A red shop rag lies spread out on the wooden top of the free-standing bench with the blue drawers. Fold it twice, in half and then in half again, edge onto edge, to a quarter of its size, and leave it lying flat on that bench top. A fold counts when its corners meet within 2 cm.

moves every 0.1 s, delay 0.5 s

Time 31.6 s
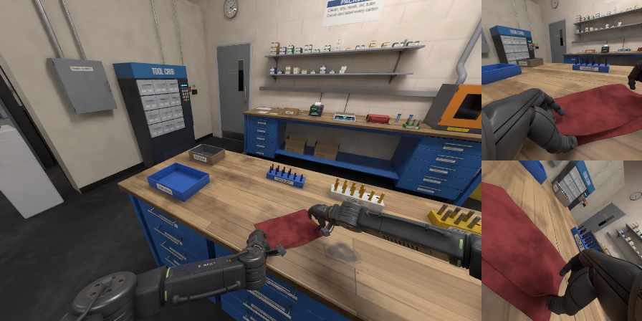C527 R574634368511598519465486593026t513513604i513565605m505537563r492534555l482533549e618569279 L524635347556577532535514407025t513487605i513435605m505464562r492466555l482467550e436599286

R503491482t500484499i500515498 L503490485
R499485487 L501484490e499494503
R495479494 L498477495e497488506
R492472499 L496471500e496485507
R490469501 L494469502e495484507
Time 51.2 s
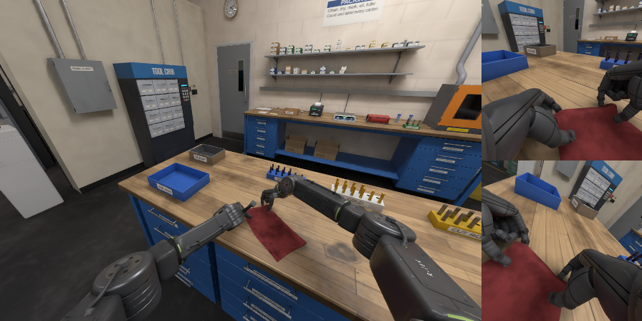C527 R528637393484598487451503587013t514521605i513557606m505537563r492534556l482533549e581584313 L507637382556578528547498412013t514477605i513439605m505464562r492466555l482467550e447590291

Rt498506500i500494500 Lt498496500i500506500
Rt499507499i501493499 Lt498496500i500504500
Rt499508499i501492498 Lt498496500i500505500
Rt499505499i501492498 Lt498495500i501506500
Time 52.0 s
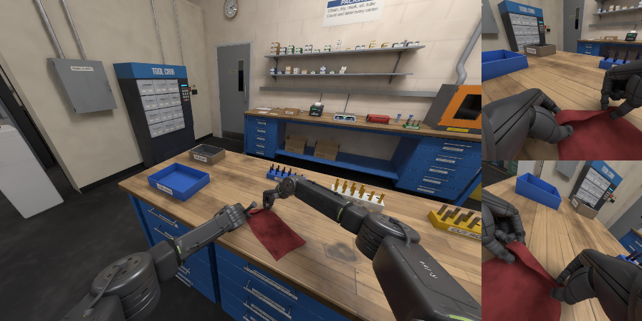C527 R528637393484598487451503587002t514527605i513546606m505537563r492534556l482533549e582584312 L508637382556578528547498412001t515470605i513450606m505464562r492466555l482467550e446590291

Rm500500497l501500498 Lt498488496i501510497
Rm500500497r500500498l501501498 Lt499481492i502517493m500500497r500500497l500500498
Ri504480490r500500498 Lt500474490i504522490l501500498
Rm500500497r500500498l500500498 Ll501500498
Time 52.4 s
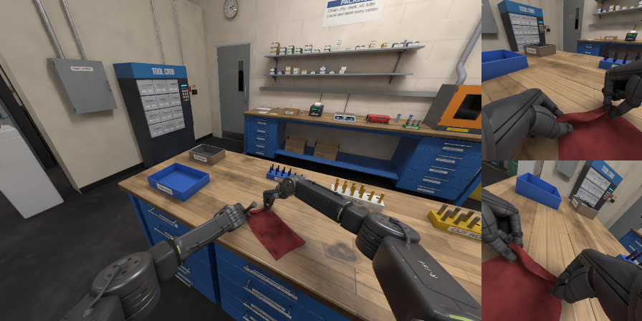C527 R529637393484598487451503587000t514529605i515542605m505537562r492534555l482533549e582584312 L508637382556578528547497412000t515468606i514454606m505464562r492466555l482467550e446590291

Rr500500498l500500498 Lm500500497r500500498l501500498
Rm500500498r500500498 Lr500500498
R499501499m500500498r500500498l500500498 L498501499m500500497r500500498l500500498
R500495497m500500498r499501498 L499495498m500500497r500500498l500500498
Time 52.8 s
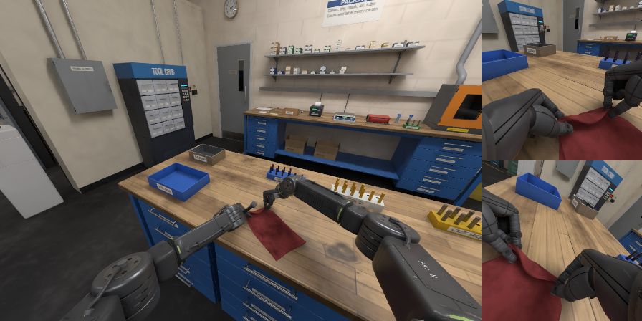C527 R528637393484598487451503587000t514530605i514542605m505537558r492534552l483534547e582584312 L507637382556578528547497412000t517469606i518457606m505463561r492466554l482467549e446590291

R501488495m500500498l500501499 L500489495r500500498
R504482492m500501498 L503482492m500500498r500500498l500499498
R506478488501500501500r500501499 L505478487501500500500m500499498r500499498
R508477484502500501500 L508477483502501500500
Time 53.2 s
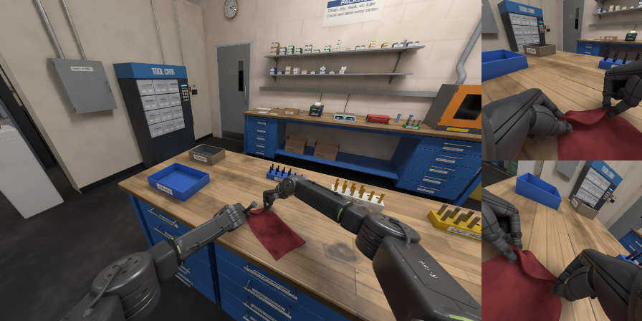C527 R528637393483598487451503587000t514531605i514543605m505537555r492534550l482534544e582584312 L508636382556578528547497412000t514467606i514455606m505463557r492466551l483467547e446590291

R509478481503501502500r500501499 L509478481503501501500l500499499e490494502
R510479479503501502500r500501499 L511479479503501501500r500499499e492494502
R511479478503501502500 L512479477503501502500e492494501
R512480476503500502500 L513479475503501501500l500499499e493495501
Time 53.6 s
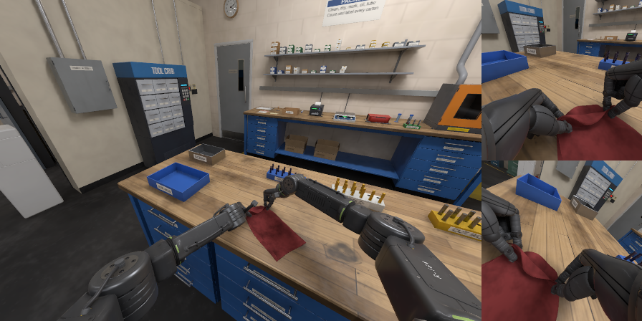C528 R529634391484598487451503587000t514531605i514543605m505538553r491535548l482535543e585582310 L508633380556578528548497412000t514467606i514455606m506463554r492466549l482467544e444589290

R512481474 L513480473503501501500r499499499
R513483473502500502500t501522491 L514482472503501501500
R513485473503500502500 L514484472503502502500
R513488473503500502500 L514488473503501502500
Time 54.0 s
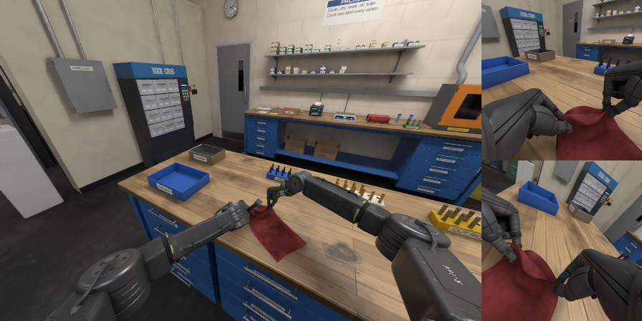C528 R532627386482598491452499588000t514531605i514543605m505538552r492536547l482535543e594580306 L511627374555578530547500412000t514467606i514455606m505462553r492465548l482466543e440588291

R512492474503499502500 L513492474504501502500
R509495481503499502500 L510495480
hold
hold
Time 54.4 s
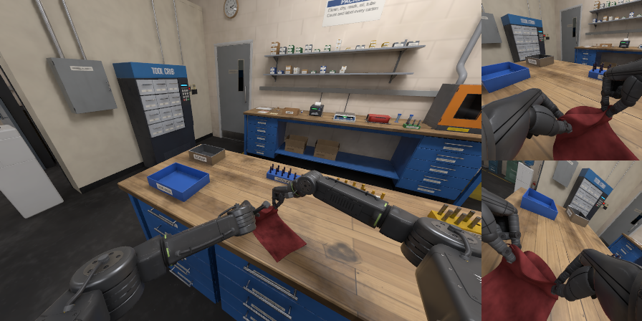C528 R536621378480598494452496588000t514531605i514543605m505538552r492536547l482535543e602577299 L516620366554577532546504411000t514467606i514455606m505462553r491464547l482465542e438587291

hold
Ri504480490 L499500498
hold
hold
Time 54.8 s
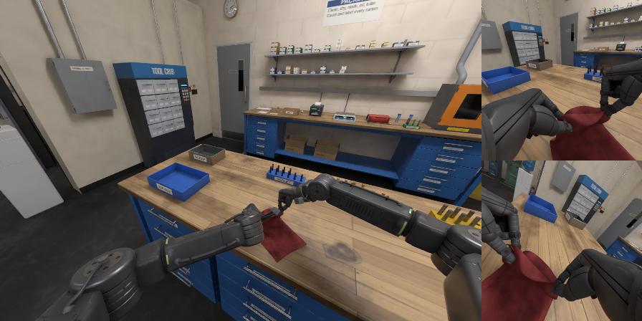C527 R540619372478598498452491587000t514531605i514543605m505538552r492536547l482535543e608575293 L520618360553577535545509411000t514467606i514455606m505462553r491464547l482465542e438588291

R499499498
Li504522490
hold
hold
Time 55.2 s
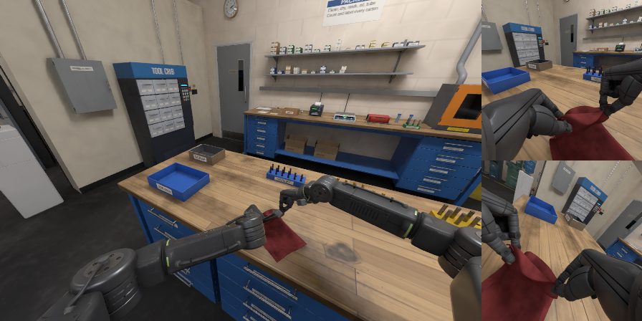C528 R540619371477597498452491587000t514531605i514543605m505538552r492536547l482535543e608575293 L520618359553577535545509411000t514467606i514455606m505462553r491464547l482465542e438588291

hold
hold
R503498492 L503498494501500501500
R506498485501501501500 L507498488e504498501
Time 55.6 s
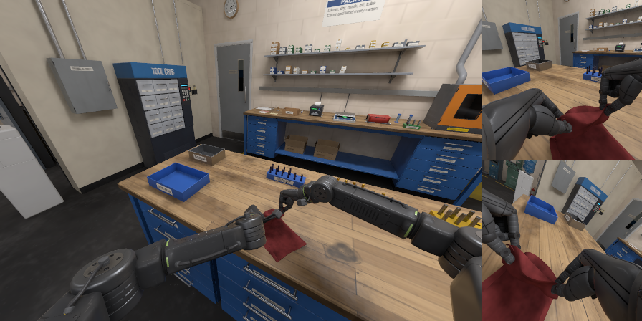C528 R540619371477597498452491587000t514531605i514543605m505538552r492536547l482535543e608575293 L520618359553577535545509411000t514467606i514455606m505462553r491464547l482465542e438588291

R508501480502501501500 L509501483502501501500
R509505479 L510505481503502501500
R508510480502500501500 L509511481
R508514483 L509516483502502501500
R507517485502500501500 L508518484
R506517486 L507519485502500501500
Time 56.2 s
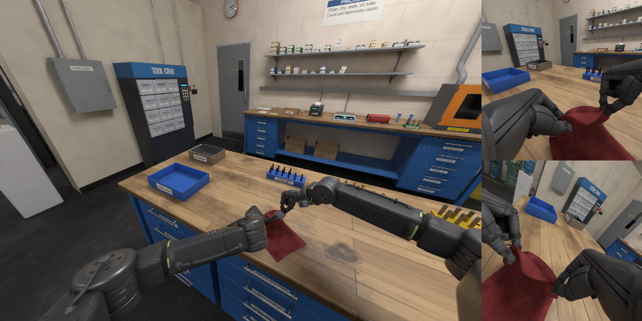C528 R542619368477597499453489587000t514531605i514543605m505538552r492536547l482535543e611573290 L522618356553577535545510411000t514467606i514455606m505462553r491464547l482465542e439588291

R506518487502500501500 L506519486e506510496
R505518487 L505519487502500501500
R504518489 L504519489e506515493
R503516490501500501500 L503518491e506521490
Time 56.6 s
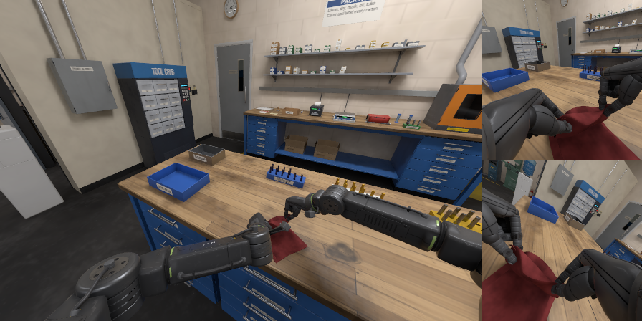C527 R544623363476597501453487587000t514531605i514543605m505538552r492536547l482535543e614572285 L525622351552577536543513411000t514467606i514455606m505462553r491464547l482465542e440591290

R502511493 L502513494501500500500
L501507496
hold
hold
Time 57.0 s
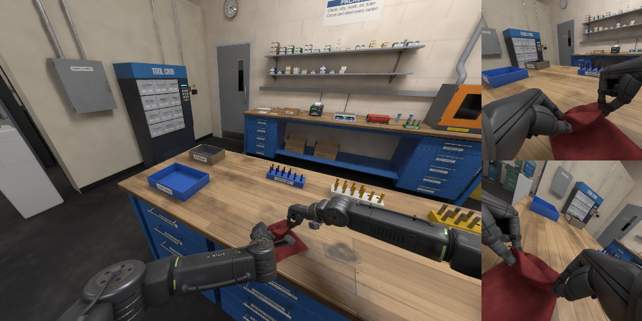C527 R546629359475597503453485587000t514531605i514543605m505538552r492536547l482535543e616572282 L527629347552577538543515411000t514467606i514455606m505462553r491464547l482465542e441595288

hold
hold
hold
hold
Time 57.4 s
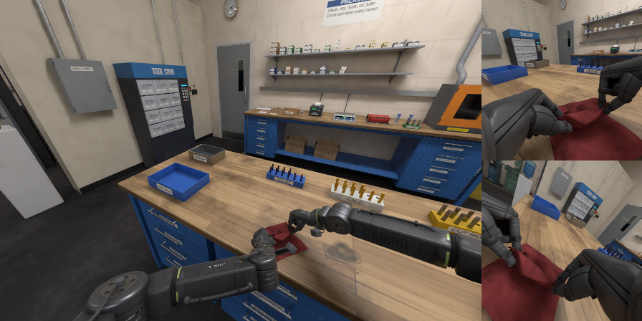C527 R547632358474597504453484587000t514531605i514543605m505538552r492536547l482535543e616572281 L527632346552577538543515411000t514467606i514455606m505462553r491464547l482465542e442599286

R498500499
hold
hold
R499499499
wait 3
R500501496501502500500 L499501497501502501500
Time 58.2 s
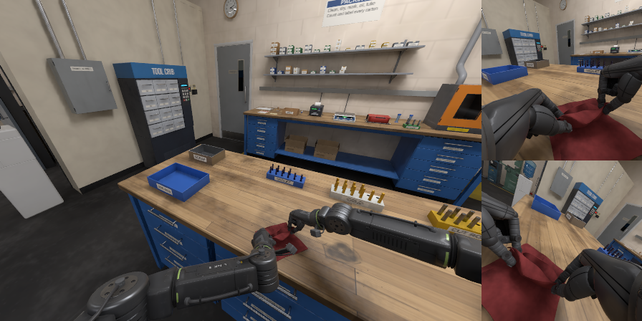C527 R547632358474597503453484587000t514531605i514543605m505538552r492536547l482535543e616572282 L527632346552577538543515411000t514466606i514455606m505462553r491464547l482465542e442599286

R501502494502505500500 L499503496502504501500
R502504492502507501500 L499504495502505501500
R503504491502507501500 L500505495502504501500e497508495
R502505491502506501500 L500505495502503501500e499511493
R502505492502505501500 L500505496502503500500e500513492
L500504497501502500500
R500502496
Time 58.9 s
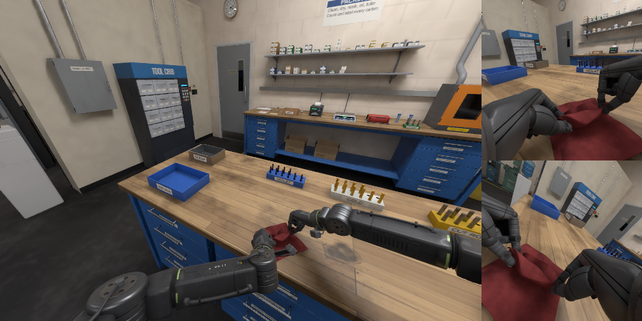C527 R547632357474596505456483588000t514531605i514543605m505538552r492536547l482535543e617572280 L527633346552577538541517410000t514466606i514455606m505462553r491464547l482465542e441600286

hold
hold
hold
hold
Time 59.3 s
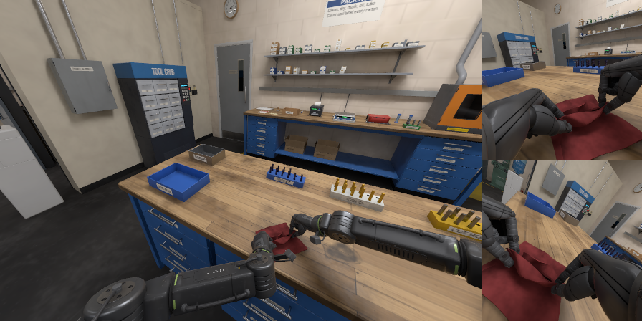C527 R548634355474596509462481590000t514531605i514543605m505538552r492536547l482535543e617571279 L527634345553576537537519409000t514466606i514455606m505462553r491464547l482465542e441603284

R500498497t501518492i503483492m500500501r500500501 L500499497t501481492i503518492r500500501l500500501
R501498495t500504497i501498498m500499504r500499503l500500502 L501498495t500496497i501504498m500501504r500501503l501501503
R501498494t499488499i499516500m500499508r500498507l500498503 L501498494t499514499i499487500m500500505r500502507l501502506
R501498493t499483500i498522500r500499505l501498506 L502498493t499520499i499481499m500502507r500501505l501502506
R501498493t499482500i498523500m500500503 L502498493t499521499i498479499m500500506
R501498493t499490500i499511500m500500502r500500502l500500503 L502498493t500511499i499489499m500500502r500500502
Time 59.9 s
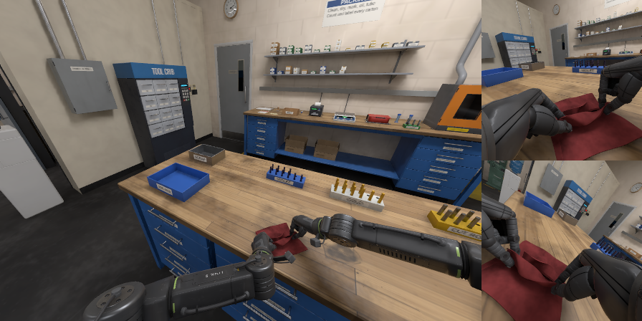C527 R548635355473596510463481591000t514531605i514543605m505538552r492536547l482535543e618571278 L528635344553576537537519409000t514466606i514454606m505462553r491464547l482465542e441603283

R501498493t500497500i500503500m500500502 L501498493t500503500i500497500m500499502l500500501
R501498493i500499500l500500501 L501498493
R501498493r500500501 L501498493r500500501
R501498493 L502498494
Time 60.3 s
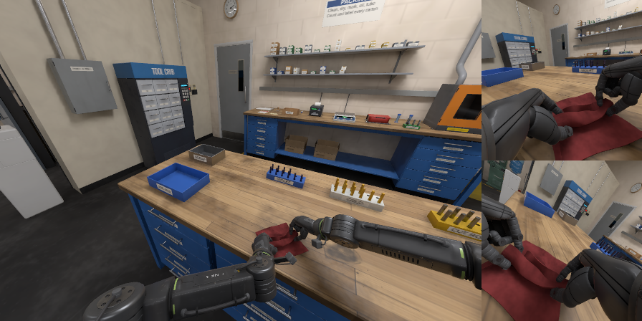C527 R549634353473596510463481591016t513519605i513559606m505537560r492534553l482533548e618570277 L528635343553576537537519409015t513481605i513441606m506464559r491466553l482467549e441604283

L501498495
hold
hold
hold
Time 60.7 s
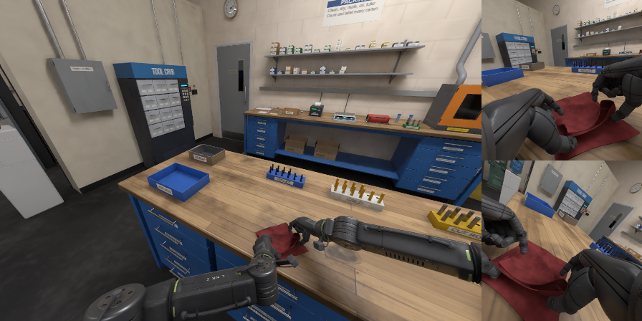C527 R549634351473596510463480591025t513513605i513566605m505537562r492534555l482533550e619569276 L529634341553576537537519409026t512487605i513434605m506463562r491466554l482467550e441604283

R504498496496501498500 L501499495
R509498492492500496500 L502498491
R510497487491500496500 L503498489
R509498483493500497500 L503498490
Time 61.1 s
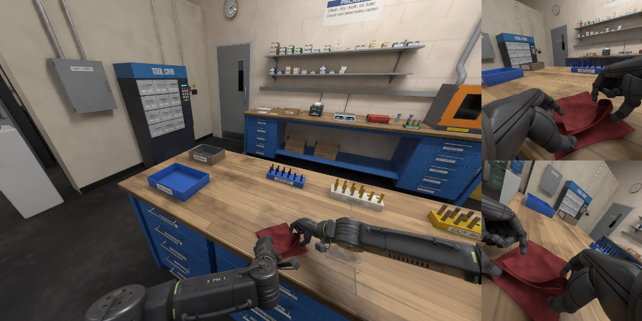C527 R550633350473596510463481591025t513513605i513566605m505537562r492534555l482533550e619568275 L529634340553576537537519409025t512487605i513435605m506463562r491466555l482467550e441605283

R507498481495500498500 L503498491
R508498480496500498500 L502498491
R507496479 L502495491
R506493480498500499500 L501492492e500497503
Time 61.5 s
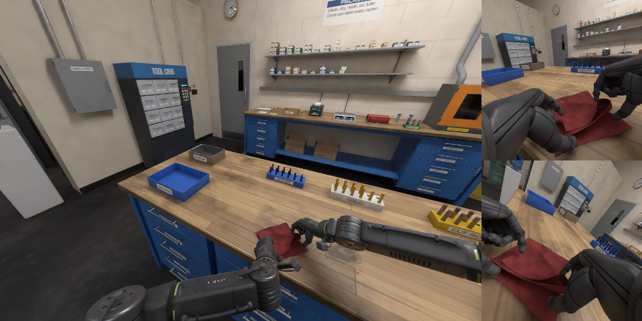C527 R552633348476597504463487592025t513513605i513566605m505537562r492534555l482533550e620567274 L530634338553576537537519409025t512487605i513435605m506463562r491466555l482467550e441605282

R503486486 L499484495e498493505
R501479492500500500500 L496477498e496489507
R499472497501500501500 L493470501e495487508
R497470499502500501500 L492468502e494486508
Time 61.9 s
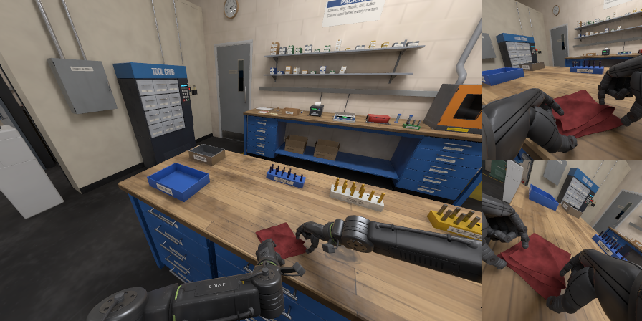C527 R555633343478598499463492592025t513513605i513566605m505537562r492534555l482533550e621563271 L531633336553576537537519409025t512487605i513435605m506463562r491466555l482467550e442606282

R497476500 L494474501
R498486499
hold
hold
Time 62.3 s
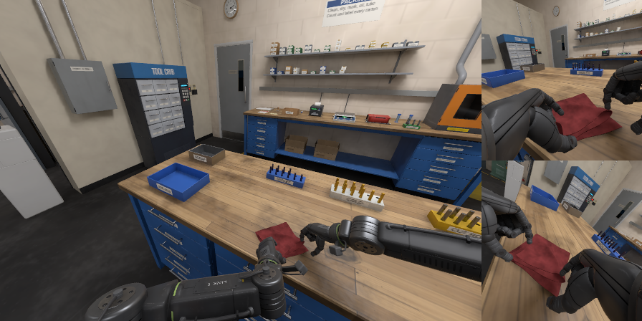C527 R556627339478598499463493593025t513513605i513566605m505537562r492534555l482533550e622559267 L530627335553576537537519409025t512487605i513435605m506463562r491466555l482467550e441603284

hold
hold
R496501508499500501500t500506500i500494500 L498503509498500499500t500494500i500506500
R494503518498500502500t500512500i500489500 L497508519496501498500t500488500i500511500
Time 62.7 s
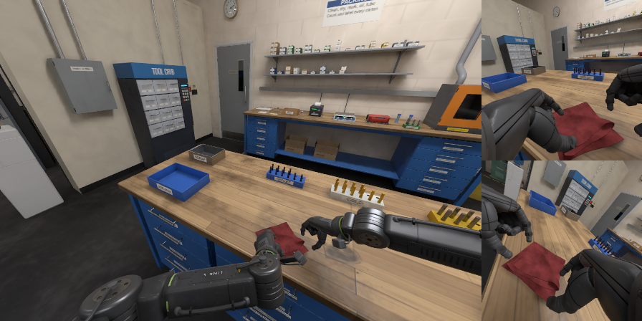C527 R555621340478597500463491592025t513513605i513566605m505537562r492534555l482533550e623557266 L529621335553576537537519409025t512487605i513435605m506463562r491466555l482467550e440600285

R492505526496500503500t500512500i500488500 L496511527494501497500t500491500e500496502
R491506530496501504500t500502499i500497499 L496513530494501497500t501494499i501506499m500500499e500489506
R490506530495501504500t500508498i501492498m500500499r500500499l500500499 L496512531494501497500t500499500i500502500m499500500e501484509
R490506530496501503500t500503500i501496500m500500501r500500501l500499500 L496512530494501497500t500499499i500502499e503485508
R490507529496501503500i500498501r500500501l500499500 L496513529493501497500t501492498i501508498m500500499r500500499l500500499
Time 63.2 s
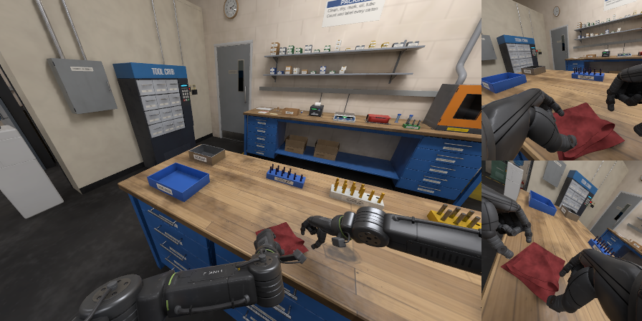C527 R555622342477597499463492592017t513518605i513560605m505537562r492534555l482533550e622559268 L529622338553577536536517408018t512482605i513440606m506463562r491466555l482467550e440600286

R491509528496501502500t500499500i500501500m500500501l501500500 L496514526493501497500t500499500i499500500m501500500r500500501l501500500
R491513524t501508498i501492498m500500498r500500499l500501499e486517524 L497518520494501498500t500495499i500504499r501500500
R493516519498500500500t500503499i500497499m500500499r500500499l500501500 L498520513495501498500t499502501i499497501m500500501r500500501l500500501
R495517511t501508498i501493498m500500498r500500498l500500499 L498519506t500498500i500502500l499500500
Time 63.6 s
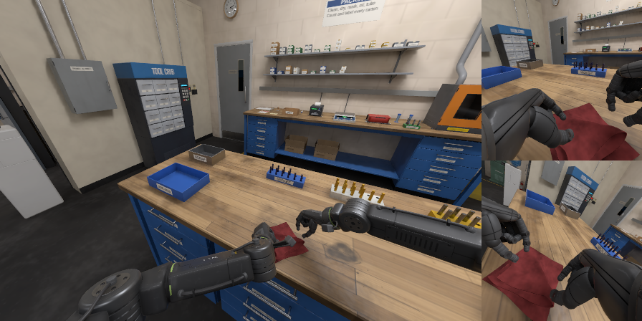C528 R552624351473596494464496593004t513527604i513551604m505537562r492534555l482533550e619566276 L528626347556577529536509407009t513476604i513446605m505463562r491466555l482467550e440597287

R498517504t501512496i502489496m500500497r500500497l500500498 L498515502t500492498i501508498m500500498r500500498l500500498
R500516497t499496502i499504502m500500501r500500501l500500501 L499509500t500499500i500501500m499500500r500501500l501500500
R502514492t499493502 L499505499t499504501i499496501m500500501
R503510488r500500502 Lt500506502m500500501r500500501l500500501
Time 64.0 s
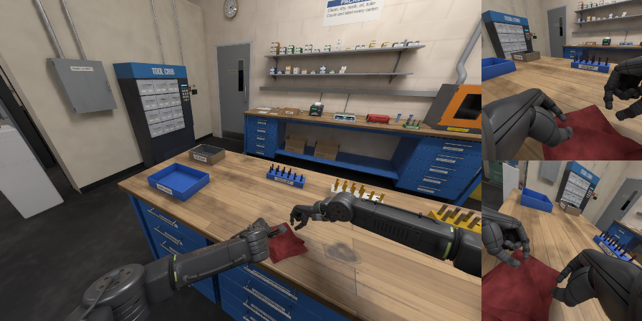C528 R549628360471595490464499593000t513531603i514547604m505537561r492534555l482533549e615572283 L527632355559578523535502406003t513472604i513450604m506463562r492466555l482467550e442596287

R504506485
R505503483i500501500 Lt499504500i499495501
R506501481 Lt499504500
R506500480 Li499494502
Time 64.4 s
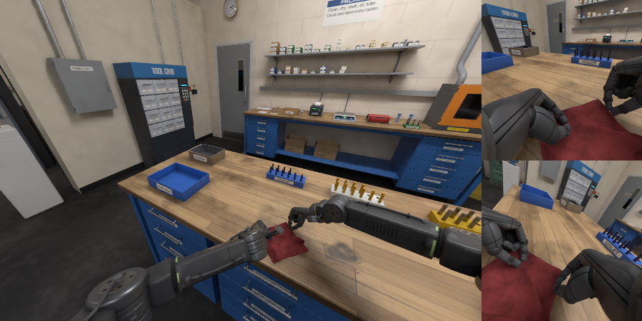C528 R549633360471595489464499593000t513531604i514548605m505537561r492534555l482533550e614574285 L527636356559578522534500406000t513470604i513451604m505463562r492467555l483467550e443598287

R506500480 Lt499503501
R507500479 Li499494501
R507501480
R506500480 Li499494501
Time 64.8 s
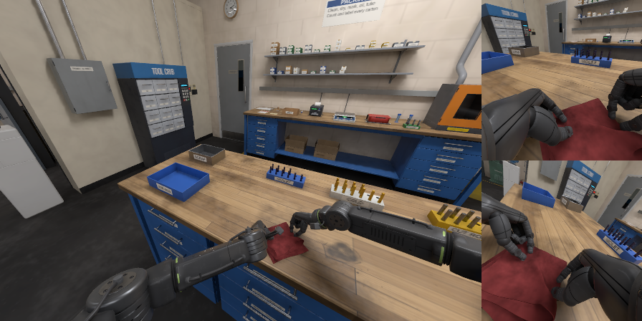C527 R551635356471595490464499593003t513528604i513550605m505537562r492534555l482533550e616572282 L527636356559578522534500406004t513473604i513450604m505463562r492466555l482467550e443598287

R505500482
R503500487 Lt499503501
Li499494501
R500500496
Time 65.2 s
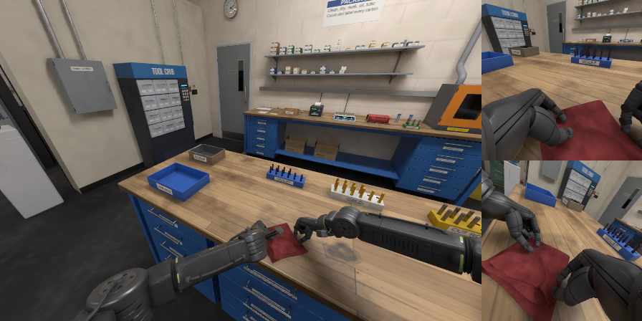C527 R553635350471595490464499593003t513528604i513550605m505537562r492534555l482533550e619569277 L527636356559578522534500406005t513474604i513449605m505463562r492466555l482467550e443598287

hold
Lt498504500
Li498494501
R500498499
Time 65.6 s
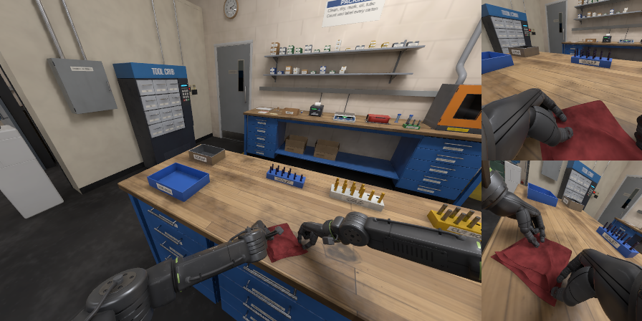C527 R555635346471595490464499593003t513528604i513550605m505537562r492534555l482533550e620566274 L527636356559578522534500406005t513473605i513448605m505463562r492466555l482467550e443598287

R503494501
R505489503 Li499493502
R503483504
R497479504
R487480504 Lt499503501
R479485503 Li498495500
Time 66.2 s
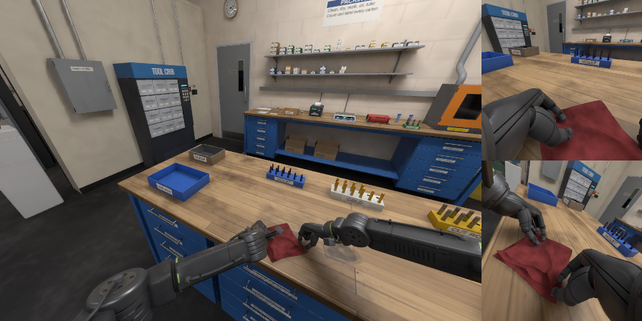C527 R555635345471595490464499593003t513528604i513550605m505537562r492534555l482533550e620566274 L527636356559578522534500406006t512474604i513448605m505463562r492466555l482467550e443598287

R481491502 Lt499501501i498496500
hold
R495498500 Lt500501500i499496500
Li499497500
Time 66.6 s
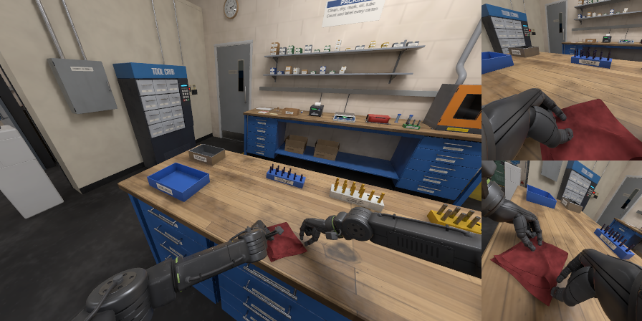C527 R555630347471595490464499593003t513528604i513550605m505537562r492534555l482533550e620565274 L527636356559578522534500406008t512476605i513446606m505463562r492466555l482467550e443598287

Lt500501500
Lt499500500
R498499502
R493500515 Li499498501
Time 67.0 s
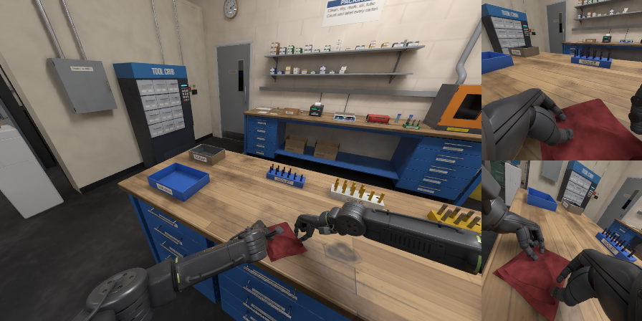C527 R551628348471595490464499593003t513528604i513550605m505537562r492534555l482533550e619566276 L527636356559578522534500406008t512475605i513446606m505463562r492466555l482467550e443598287

R487500531 Li499498500
R482501544 Li499499500
R482502547 Lt500500499
R488510535 Lt500499499
R496518519 Li499499500
R503521506 Li500501500
